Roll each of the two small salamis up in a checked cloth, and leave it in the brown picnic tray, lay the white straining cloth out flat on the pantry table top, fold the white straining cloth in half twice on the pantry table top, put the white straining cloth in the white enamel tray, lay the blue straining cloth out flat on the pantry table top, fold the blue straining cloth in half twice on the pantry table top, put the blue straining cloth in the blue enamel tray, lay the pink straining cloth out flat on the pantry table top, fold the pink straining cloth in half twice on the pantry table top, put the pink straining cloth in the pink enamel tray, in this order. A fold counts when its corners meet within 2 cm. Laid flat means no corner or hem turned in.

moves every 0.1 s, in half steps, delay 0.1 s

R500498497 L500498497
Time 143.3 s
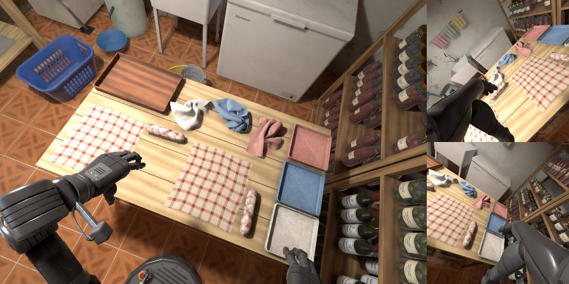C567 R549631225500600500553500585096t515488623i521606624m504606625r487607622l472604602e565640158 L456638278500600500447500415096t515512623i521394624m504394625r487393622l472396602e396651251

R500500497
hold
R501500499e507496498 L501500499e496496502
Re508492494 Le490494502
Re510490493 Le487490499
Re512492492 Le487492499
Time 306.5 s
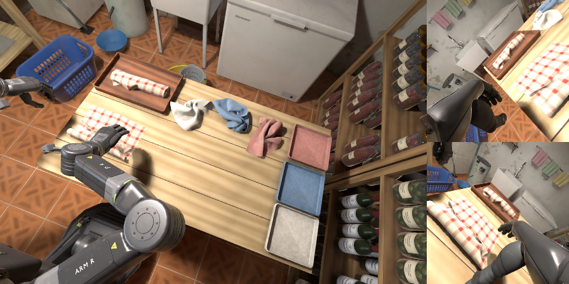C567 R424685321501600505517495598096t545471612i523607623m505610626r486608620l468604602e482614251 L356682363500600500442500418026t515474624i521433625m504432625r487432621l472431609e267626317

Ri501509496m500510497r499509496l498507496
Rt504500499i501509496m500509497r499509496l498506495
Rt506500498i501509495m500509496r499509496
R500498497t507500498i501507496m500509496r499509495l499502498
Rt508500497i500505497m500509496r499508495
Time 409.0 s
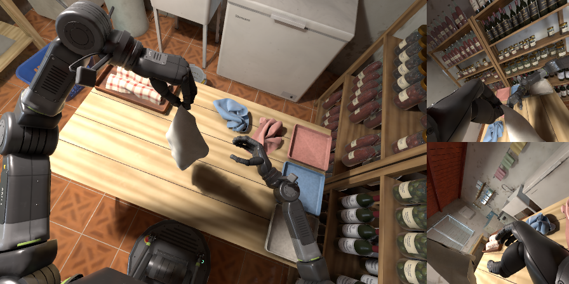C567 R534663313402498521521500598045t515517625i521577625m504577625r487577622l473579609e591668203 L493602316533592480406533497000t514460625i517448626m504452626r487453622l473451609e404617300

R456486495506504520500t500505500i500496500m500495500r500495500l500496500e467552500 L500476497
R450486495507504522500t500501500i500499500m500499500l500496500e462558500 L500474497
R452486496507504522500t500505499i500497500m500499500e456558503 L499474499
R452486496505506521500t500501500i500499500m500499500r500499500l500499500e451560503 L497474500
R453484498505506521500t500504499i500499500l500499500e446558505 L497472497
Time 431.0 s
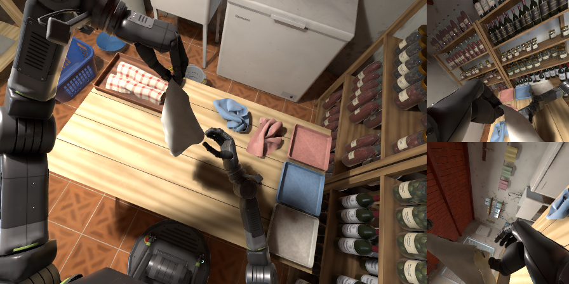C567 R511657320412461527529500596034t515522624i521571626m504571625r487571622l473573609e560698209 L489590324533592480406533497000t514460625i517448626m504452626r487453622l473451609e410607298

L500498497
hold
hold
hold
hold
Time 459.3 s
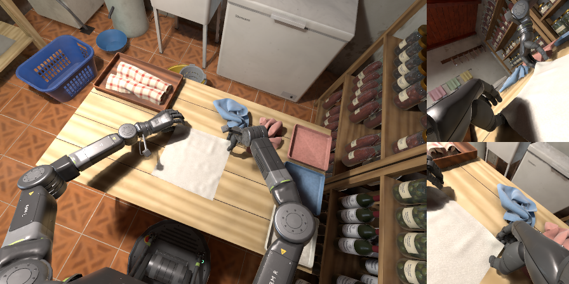C567 R538709335475593473510530595028t515525624i521568625m504568625r487569622l472571609e563634251 L482708357558574534435567464023t515472624i521434625m504434625r487433622l472431609e382674282

Le498478514
hold
Le500480511
hold
Lt500504501e502478513
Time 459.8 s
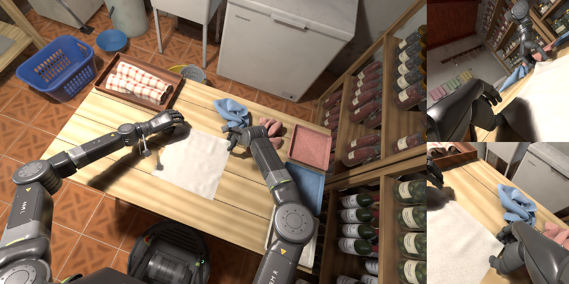C567 R538709335475593473510531595028t515525624i521568625m504568625r487569622l472571609e563634251 L482709357558574534435567464023t515472624i521434625m504434625r487433622l472431609e381669285

hold
Le502478513
hold
Le505478513
Lt500504500
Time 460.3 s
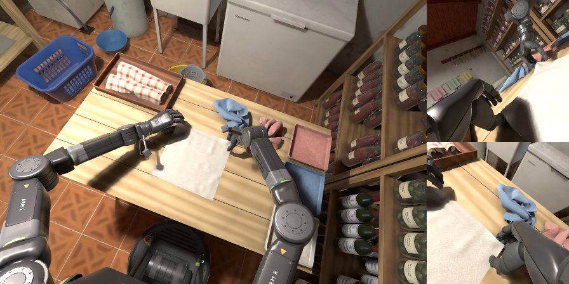C567 R538709335475593473510530595028t515525624i521568625m504568625r487569622l472571609e563634250 L482708357558574534435567464023t515472625i521434625m504434625r487433622l472431609e381664287

Le505472515
hold
Le509466517
R503496497 L500498497499502501500t500505501e512460519
R511492500503500497500 L495494506499500504500e509462517
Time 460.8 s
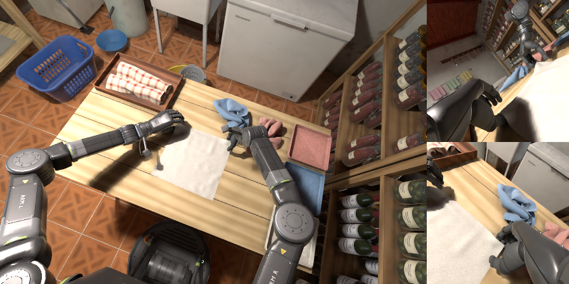C567 R538709335475593473510531595028t515525624i521568625m504568625r487569622l472571609e563634250 L482709357558574534435567464023t515472624i521434625m504434625r487433622l472431609e382658290

R521488501507500495500 L485490513497496506500e503472511
R530478503510502493500 L475482521495494509500e496466507
R533474500511502491500 L473474524492492512500
R528466496511500491500 L471464517492490514500t499498500
R524462492514500491500 L470458505491488516500t499496499
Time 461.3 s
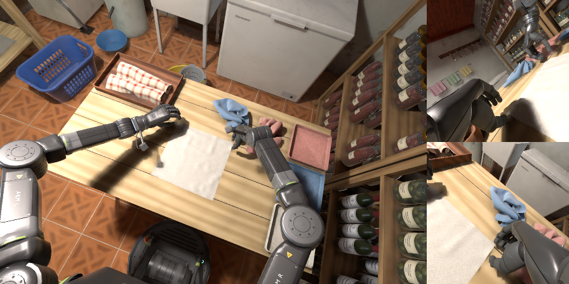C567 R544705336480596479512523596028t515525624i521568625m504568625r487569622l472571609e566630249 L477705362551580532432560458028t516477625i521434625m504434625r487433622l472431609e382649293

R519456488514500491500 L472454498488488516500
R518458487512498490500e522458479 L473452497487488518500
R515458487512498490500e516458480 L474454493487488518500t500499500e494462503
R515462481512498490500e520460478 L474456490487486518500e480464492
R507464471511498491500e521460471 L478460480487488518500
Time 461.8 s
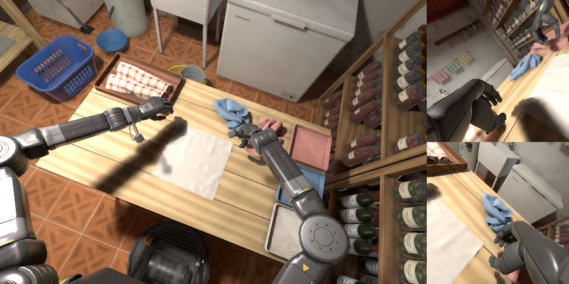C567 R549695334489599490513511599028t515525624i521568625m504568625r487569622l472571609e572620243 L468695362535589528430545445024t515473624i521434625m504434625r487433622l472431609e376638291

R504466460510496493500e527466465 L480462471487486518500
R500462456508496494500e531474461 L484462464485486516500
R498466452508496494500e531480461 L481466461484486518500
R498468452508496491500 L483464462484488518500
R498468455508496491500e525480461 L484466464484488518500
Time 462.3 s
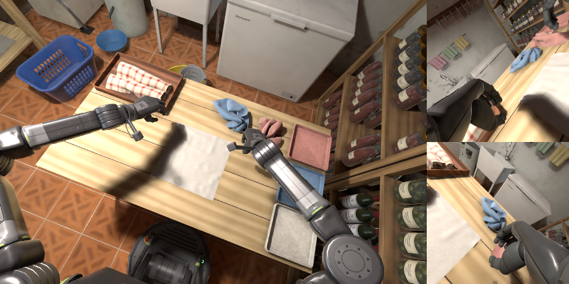C567 R549686324496600499510501599028t515525624i521568625m504568625r487569622l472571609e579612233 L462686354518596519432526431024t515472624i521434625m504434625r487433622l472431609e371631289

R499476463505498494500e524498468 L489474471486488515500
R499482475504498498500e519504477 L492480479491492510500
R501490484501498499500e511502485
hold
hold
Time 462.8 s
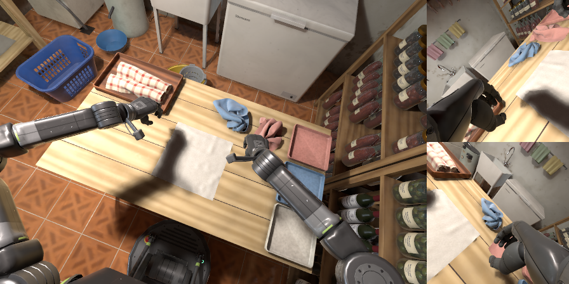C567 R550682318500600503508497600028t515525624i521568625m504568625r487569622l472571609e585610226 L460682349508599511435514425024t515472624i521434625m504434625r487433622l472431609e371626288

L500496497
hold
R496502496500502500500t500495500i500505500m500505500r500505500l500505500 L504500493500498500500t500506500i500494500m500495500r500495500l500494500
R484510491500504500500 L512510487497494500500t500507500i500493500m500493500r500493500l500493500
R470522486500508500500 L520522475494488503500
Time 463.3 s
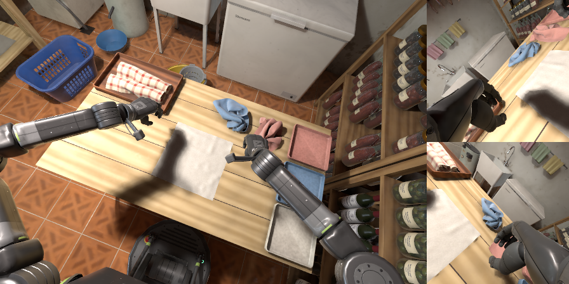C567 R549682317501600503509497600032t515523624i521571625m504570625r487571622l472573609e585610226 L460682348508599511436514424029t515475624i521431625m504431625r487431622l472428609e371626288

R460530482500510500500 L527532465493484505500
R452536478500512500500 L531536461493482505500
R449538475500512500500 L532538459493482505500
R451540476500512500500 L534540458495482506500
R451540479500512500500 L532538459495482506500
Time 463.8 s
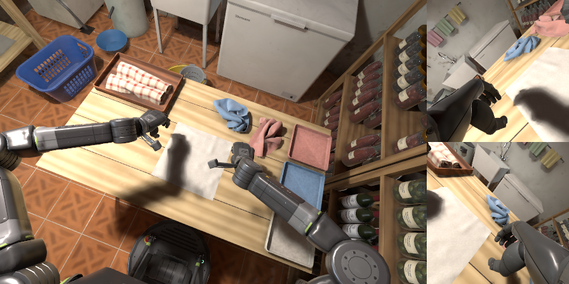C567 R538691313501600503518497598037t515521624i521573625m504573625r487574622l472576609e582613231 L467691340504600506447507415037t515479624i521427625m504427625r487426622l472424609e377629292

R454542482500510500500 L530540462493484505500e542510520
R460544485500508500500 L525544464496486502500
R468542487500508500500e476520529 L520542467
R476534491e482518522 L516534474500494500500
R486518495500502500500 L508520486
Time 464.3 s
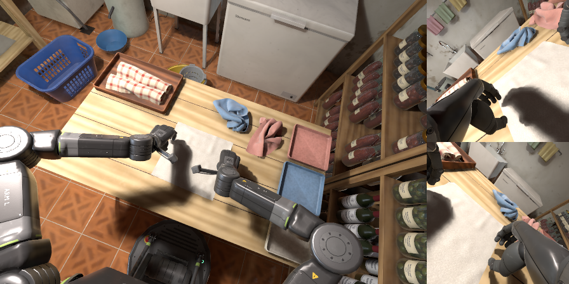C567 R528703309501600502527497596037t515521624i521573625m504573625r487574622l472576609e577619238 L473702331501600503457503410037t515479624i521427625m504427625r487426622l472424609e386633296

R494506497 L504506493
hold
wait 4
L499498499
hold
hold
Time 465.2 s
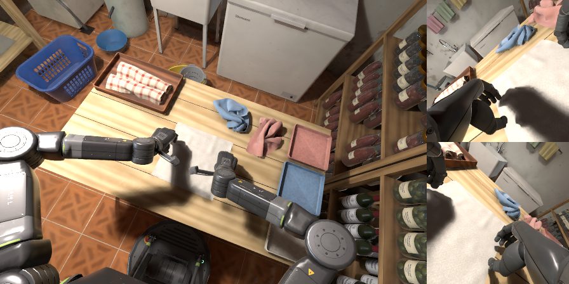C567 R526704309501600502527498596037t515521624i521573625m504573625r487574622l472576609e575621240 L474704330501600503459503409037t515479624i521427625m504427625r487426622l472424609e387635297

hold
R500504497 L501504499
R500510497 L500510497
R500518497 L500516497
R500520497 L500520497
R500522497 L500524497
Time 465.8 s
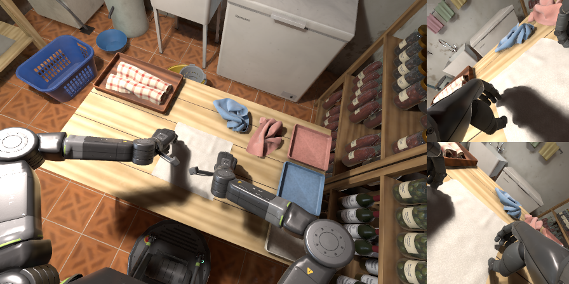C567 R526706309501600502527497596037t515521624i521573625m504573625r487574622l472576609e575622240 L474706330501600503459503409037t515479624i521427625m504427625r487426622l472424609e387636297

R500520500 L501524496
R500516500 L501516496
R500512497 L500510497
L500506497
hold
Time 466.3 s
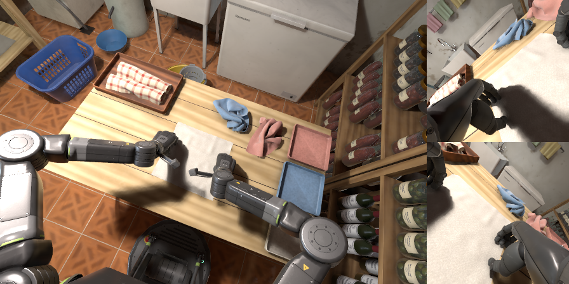C567 R526711309501600502527497596037t515521624i521573625m504573625r487574622l472576609e575626241 L474711330501600503458503409037t514479624i521427625m504427625r487426622l472424609e388639297

hold
Rt500498501
Lt502501500
Rt500505500i500495500m500494500r500494500l500495500 Lt501495500i500505500m500505500r501506500l500505500
Rt500510500i500489500m500489500r500488500l500489500 Lt501489500i500510500m500511500r501512500l500511500
Rt501504500i500499500m500499500r500494500l500494500 Lt501497500i500503500m500502500r500505500l500505500
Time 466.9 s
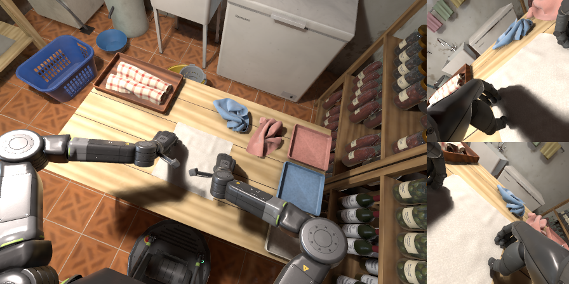C567 R526711309501600502527498596033t515522624i521571625m504570626r487571622l472573609e575626241 L474711329501600503458503409034t514479624i521429625m504429625r487429622l472427609e388639297

Rt501512498i500496499m500498499r500495500l500495500 Lt501493499i500502499m500501499r500504500l500504500
Rt502518495i500493498m500496498r500496500l500496500 Lt502487497i500505499m500502499r500503500l500504500
Rt502518495i500490498 Lt502482496i500509498m500506499
hold
Rt500505499i500496499m500497500r500498500l500498500 Lt501492498i500505499m500503500r500502500l500502500
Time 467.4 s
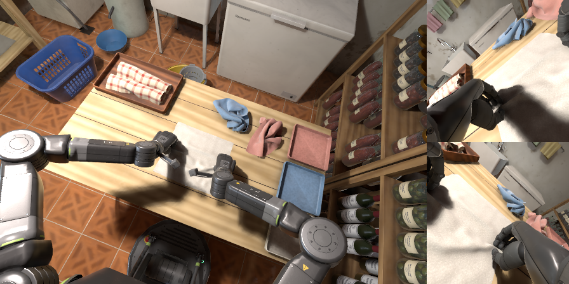C567 R526712309501600502527498596004t516542620i521560624m504562624r487561622l472564609e575626241 L474712330501600503458503409008t516461621i521439624m504436624r488437622l472436610e388639297

Lt500496499i500503500m500503500r500503500l500502500
Rt500504499m500497500r500498500l500498500 Li500503500l500502500
Ri500496500r500498500l500498500 Lt500496499i500504499m500503500r500503500l500503500
Rt500503499l500498500 Lr500503500l500503500
Rt500502500i500497500r500498500 Lt500498500
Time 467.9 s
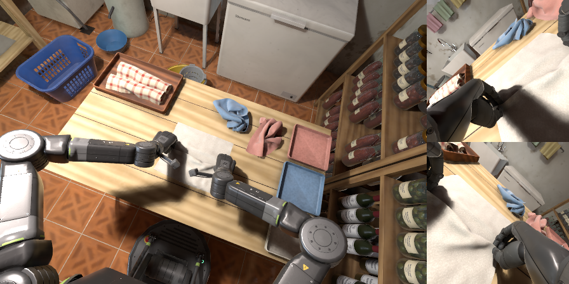C567 R526712309501600502527497596002t516543621i521559624m504561624r487559622l472561609e575626241 L474712330501600503458503409001t516457621i521442624m504440624r488441622l472439610e388639297

Rt500500501l501498500 Lt500499500i500502500
R501498499497500500500t499498501i500500499m500500501r500500499l501500500 L500500497499500501500t500501501i500501500m500500501r500499500l500499500
R500494500496500502500t499490502i500506500m500506501r500507500l500506500 L499494499494500503500t499510502i500494501m500495501r500493500l499493500
R501490501494500503500t499481503i500513501m500512501r501510500l499512500 L500490500493500505500t499519503i500487501m500489501r500491500l500491500
R501486501493500502500t499480503i500514502m500513501r500514500l499515500e494482503 L500488500494500503500t499520503i500485502m500487501r500487500l499487500
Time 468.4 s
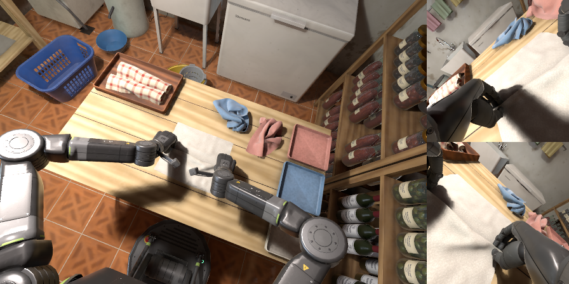C567 R526711309500600500527500596009t516538623i521561624m504562625r487561622l472563610e575626241 L474711330500600501458501409008t516462622i521439624m504438625r488439622l472437610e388639297

R500488500t500486501r500511500l500510500 L503488497496500502500i500490501r500489500l500490500
R499492499497500500500t500493500i500504500 Ll500493500e501488501
Rl501502500
hold
hold
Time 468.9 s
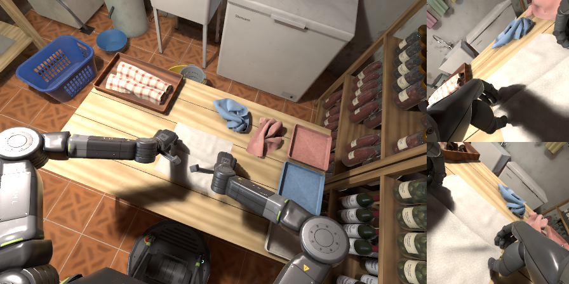C567 R526710309500600497527503596037t515521624i521573625m504573625r487574622l472576610e574623242 L474710330499600498458498409037t515479625i521427626m504426626r488426622l472425610e389636297

hold
hold
R501504499 L500506497499500501500
R501510499499500501500 L500512497
R501510499 L500510497
hold
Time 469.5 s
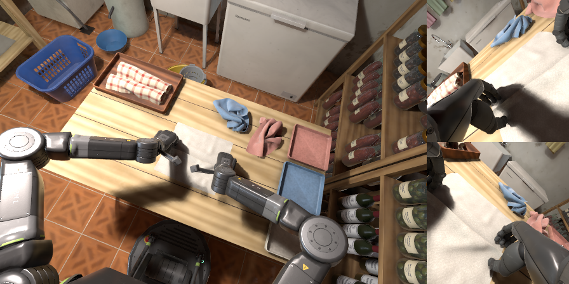C567 R526711310499600496527504596038t515520624i521573625m504573625r487574622l473576610e574624242 L474711330498600498458497409037t515479625i521427625m504427625r488426622l472425610e390637298

hold
Rt500506500i500495500m500495500r500494500l500496500 L499504499t500492500i500506500m500506500r500506500l500505500
Rt500511500i500489500m500489500r500488500l500491500 Li500511500m500511500r500511500l500510500
Rt500504500i500499500m500499500r500494500l500494500 Li500508500r500508500l500510500
Rt501510498i500496499m500498500r500495500l500494500 Lt500494500i500506500r500506500l500505500
Rt501516495i500492498m500497499r500496500l500494500 Lt500495499m500500499r500506500l500506500
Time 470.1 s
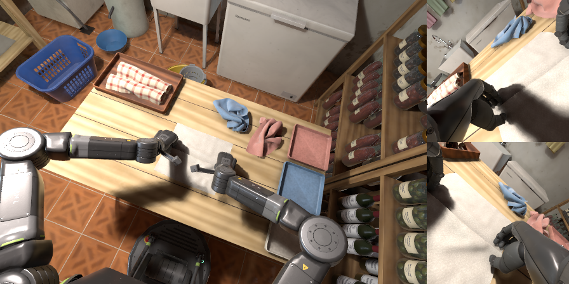C567 R527711310499600497527504596023t515528624i521566625m504565625r487565622l473569610e574624242 L474711330499600498458498409022t515472625i521435626m504436625r488435622l472433610e390637298

Rt501517495m500495499 Lt501489497i500506498m500502499
Lt501484494i500510497m500504498r500505500l500505500
Ri500497499m500497499r500498500l500498500 Lt501487496i500508498m500504499
Rt500502500i500498500r500498500 Lt500493498i500504499
Rm500498500l500498500 Lt500498500i499501500l500501499
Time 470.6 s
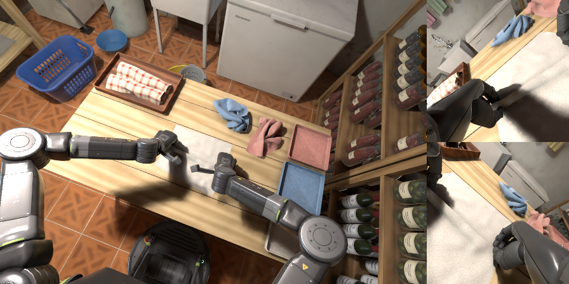C567 R526712310499600496527504596000t516545619i521558623m504562624r487561622l472563610e574624242 L474712330498600498458497409001t516458621i521443624m504440624r488442622l472440610e390637298

Rt500502500i500498500m500498500r500498500 Lt500499500r500501500l500502500
Ri500498499m500498500r500498500l500498500 Lt500502501i500500501m500500501r500502500
Rt500500501i500498500r500498500l500498500 Lt500504502
Rt499486505i500505502m500502502r500504500l500504500 Lt500504502i500499501
Rm500503502 Lt500503501r500502500l500502500
Lt500507501i500495501m500497501r500494500l501495499
